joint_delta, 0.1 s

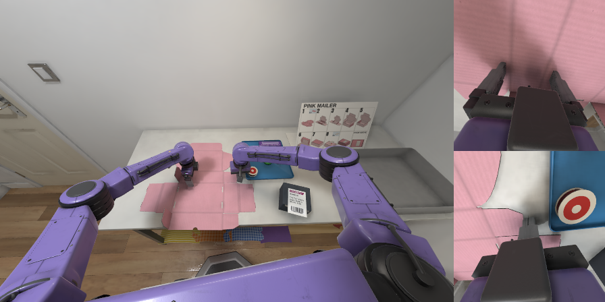R joints 76 32 74 83 -78 -78 81, 517 -144 12, 0 -1 -100, -6 -100 1, 1. L joints 70 21 84 66 -78 -85 -27, 561 104 15, 0 0 -100, -99 17 0, 94. Torso joints 816. Base. Head -9 50. Camera 121 -13 727, 63 -10 -77, -16 -99 0

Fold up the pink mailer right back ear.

R508512487543430531544505 L489494499485490517487500 B500500500
